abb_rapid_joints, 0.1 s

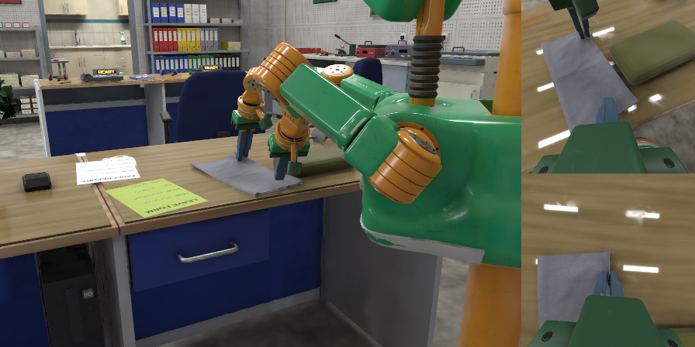R joints 112 43 -119 54 -86 75 -126, 500 -379 156, 27 -26 -93, -72 -70 -1, 6. L joints 123 -15 -113 90 88 -30 55, 345 -212 166, 32 -57 -75, -88 -48 -2, 0. Torso joints 580. Camera 67 771 476, 30 -91 -29, -95 -31 -1
T_ROB_R: MoveAbsJ [111.9,43.4,-119.5,53.6,-86.3,74.6,-125.7], vmax, fine, tool0;
T_ROB_R: g_MoveTo 5.8;
T_ROB_L: MoveAbsJ [123.3,-14.8,-113.3,90.2,88.2,-30.4,54.9], vmax, fine, tool0;
T_ROB_L: g_MoveTo 0.0;
Set_torso [579.6];

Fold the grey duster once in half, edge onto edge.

T_ROB_R: MoveAbsJ [111.8,43.4,-119.5,53.8,-86.4,74.4,-125.6], vmax, fine, tool0;
T_ROB_R: g_MoveTo 7.9;
T_ROB_L: MoveAbsJ [119.8,-14.5,-113.4,91.1,81.3,-30.7,59.1], vmax, fine, tool0;
Set_torso [580.6];
